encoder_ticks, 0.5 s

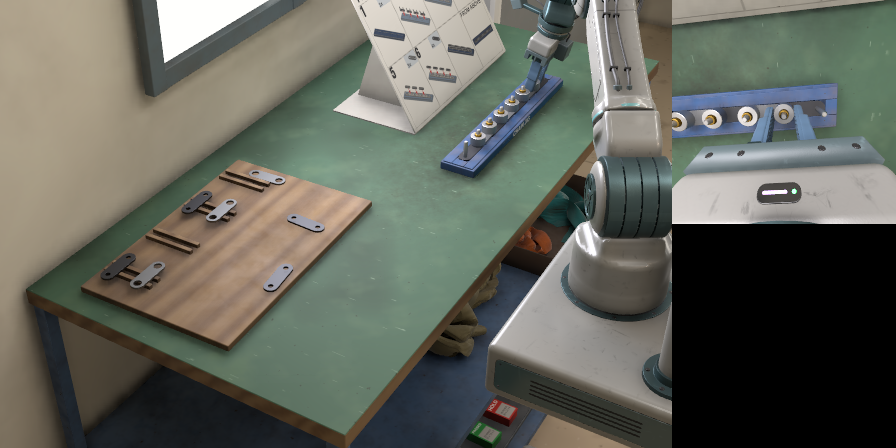R joints 60 58 -1 61 15 55 -68, 442 -582 43, 23 -1 -97, -1 -100 1, 28. Torso joints 494. Base. Camera -254 1257 1058, 44 -69 -58, -85 -53 -2
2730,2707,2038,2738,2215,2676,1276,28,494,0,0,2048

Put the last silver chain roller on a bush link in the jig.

2730,2707,2039,2738,2215,2675,1276,39,494,0,0,2048
